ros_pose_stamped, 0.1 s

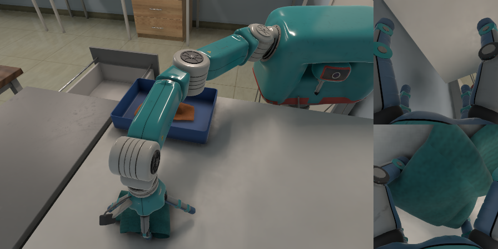R 552 -605 811, 0 1 -100, -100 5 0, 93, tips 0 -51 123, 96 0 108, 0 55 123, -96 0 108. L 520 72 1037, 0 0 -100, 0 -100 0, 126, tips 0 73 123, 73 0 123, 0 -73 123, -73 0 123. Camera 776 -525 1322, -71 2 -70, 3 100 0
right_pose: {position: {x: 0.5519, y: -0.6046, z: 0.8114}, orientation: {x: -0.689, y: 0.724, z: 0.003, w: 0.003}}
right_gripper: {position: 0.0927}
right_thumb: {thumb_x: 0.0000, thumb_y: -0.0506, thumb_z: 0.1230}
right_index: {index_x: 0.0962, index_y: 0.0000, index_z: 0.1084}
right_middle: {middle_x: 0.0000, middle_y: 0.0555, middle_z: 0.1226}
right_ring: {ring_x: -0.0965, ring_y: 0.0000, ring_z: 0.1084}
left_pose: {position: {x: 0.5205, y: 0.0718, z: 1.0371}, orientation: {x: 1.000, y: 0.000, z: 0.000, w: 0.002}}
left_gripper: {position: 0.1261}
left_thumb: {thumb_x: 0.0000, thumb_y: 0.0727, thumb_z: 0.1231}
left_index: {index_x: 0.0728, index_y: 0.0000, index_z: 0.1231}
left_middle: {middle_x: 0.0000, middle_y: -0.0728, middle_z: 0.1231}
left_ring: {ring_x: -0.0728, ring_y: 0.0000, ring_z: 0.1231}

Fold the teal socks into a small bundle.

right_pose: {position: {x: 0.5514, y: -0.6050, z: 0.8098}, orientation: {x: -0.689, y: 0.724, z: 0.002, w: 0.004}}
right_gripper: {position: 0.0691}
right_thumb: {thumb_x: 0.0000, thumb_y: -0.0396, thumb_z: 0.1230}
right_index: {index_x: 0.0942, index_y: 0.0000, index_z: 0.1104}
right_middle: {middle_x: 0.0000, middle_y: 0.0335, middle_z: 0.1226}
right_ring: {ring_x: -0.0958, ring_y: 0.0000, ring_z: 0.1089}
left_pose: {position: {x: 0.5206, y: 0.0717, z: 1.0371}, orientation: {x: 1.000, y: 0.000, z: 0.000, w: 0.001}}
